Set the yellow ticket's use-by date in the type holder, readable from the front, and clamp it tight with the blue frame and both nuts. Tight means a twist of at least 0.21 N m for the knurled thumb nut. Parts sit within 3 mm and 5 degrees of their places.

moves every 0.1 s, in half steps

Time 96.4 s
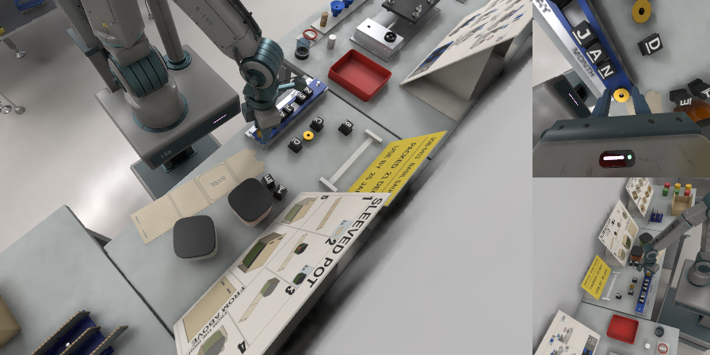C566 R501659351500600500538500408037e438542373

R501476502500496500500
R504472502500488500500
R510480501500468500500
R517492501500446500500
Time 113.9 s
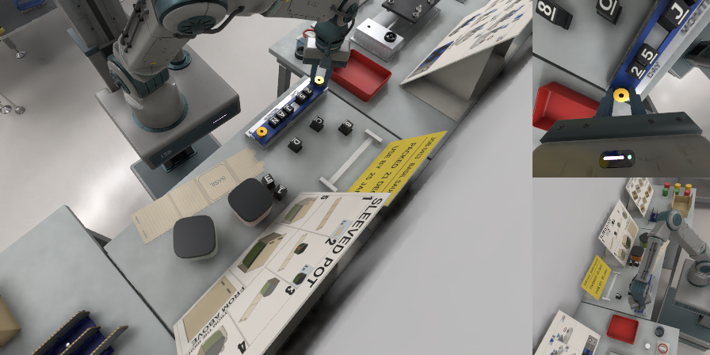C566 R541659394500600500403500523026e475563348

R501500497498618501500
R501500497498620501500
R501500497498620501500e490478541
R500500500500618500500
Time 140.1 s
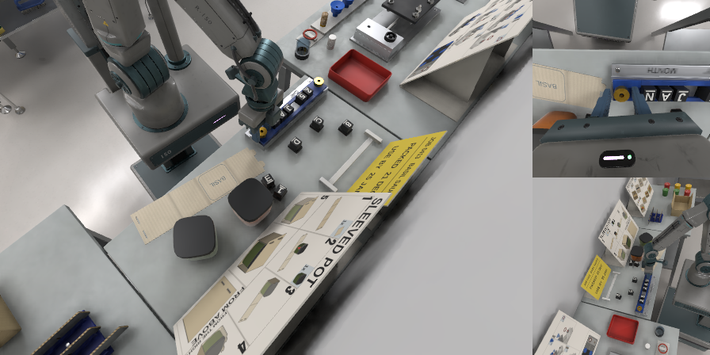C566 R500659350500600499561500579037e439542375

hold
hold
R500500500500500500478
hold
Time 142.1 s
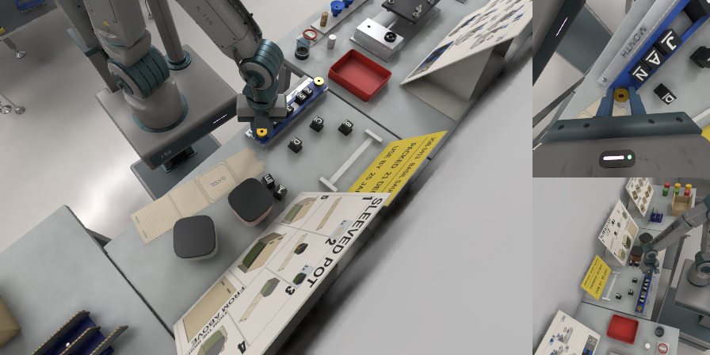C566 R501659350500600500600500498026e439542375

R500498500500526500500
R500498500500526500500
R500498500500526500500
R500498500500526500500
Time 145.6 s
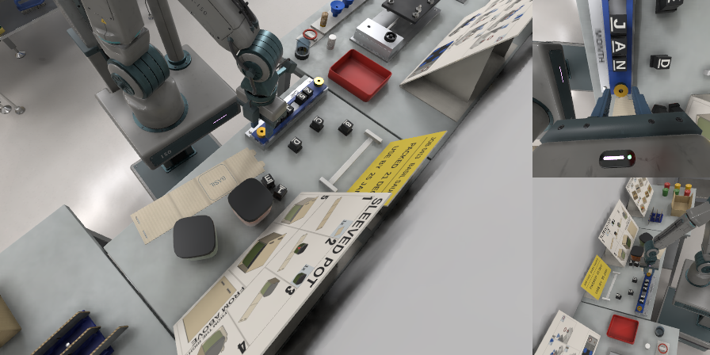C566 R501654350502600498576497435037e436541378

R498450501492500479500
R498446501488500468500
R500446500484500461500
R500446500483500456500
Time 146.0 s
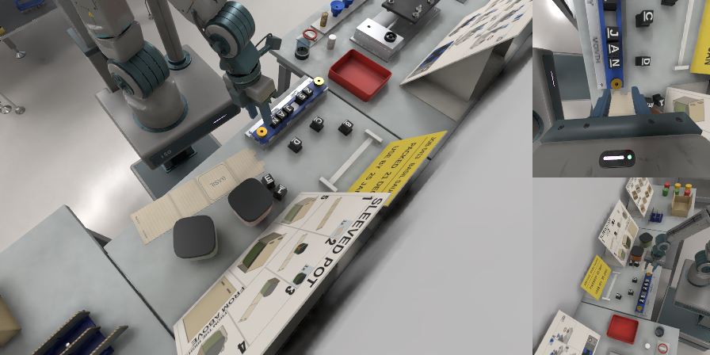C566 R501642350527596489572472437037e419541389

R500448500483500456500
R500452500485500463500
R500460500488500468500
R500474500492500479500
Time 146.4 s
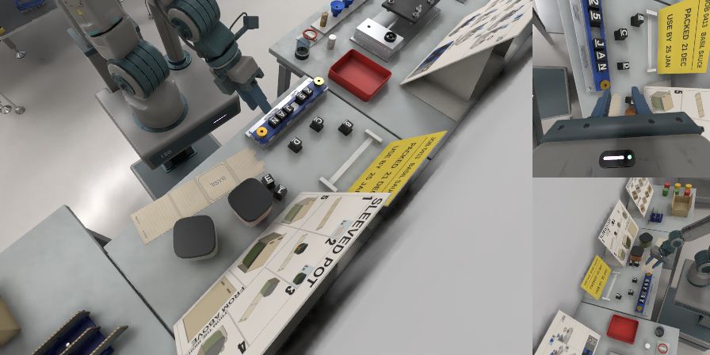C566 R500633351551584479561448441037e401544398

R500486500496500489500
hold
hold
hold
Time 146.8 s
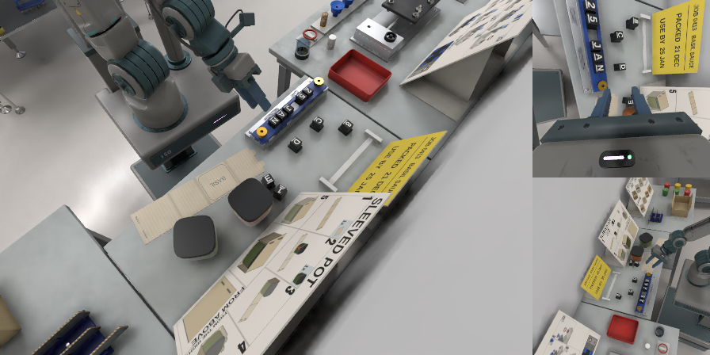C566 R501632351553582478560445441037e399545400

hold
hold
hold
hold
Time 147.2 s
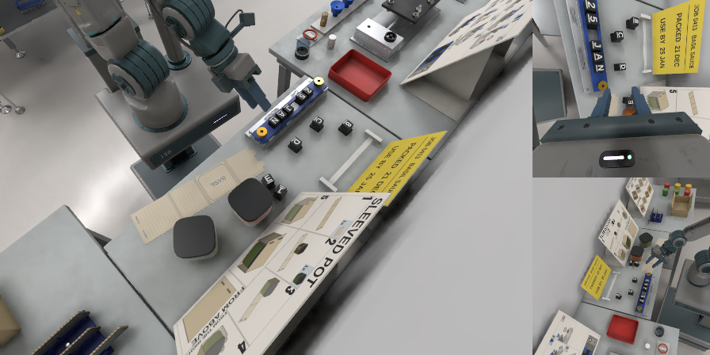C566 R501632351553582478560446441037e399545400

hold
hold
hold
hold
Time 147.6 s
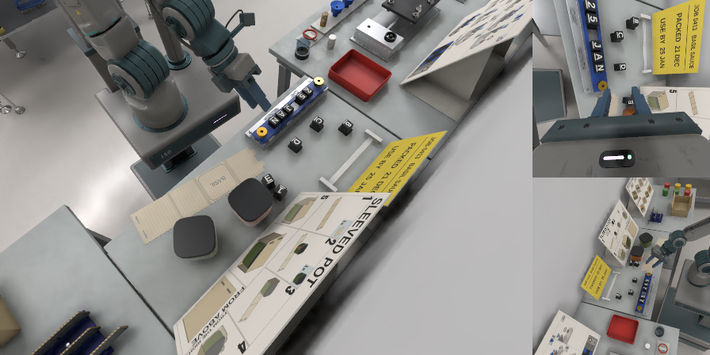C566 R501632351553582478560446441037e399545400

done
